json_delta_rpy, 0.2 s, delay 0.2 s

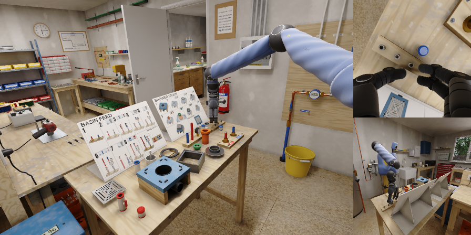R 242 -1098 50, 0 7 -100, 34 94 6, 24, tips 0 -24 159, 15 23 160, -15 22 160. Base. Camera 640 88 560, -10 -93 -35, -99 14 -7

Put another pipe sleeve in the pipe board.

{"arm": {"position": {"x": -2.0, "y": -0.3, "z": 0.9}}}
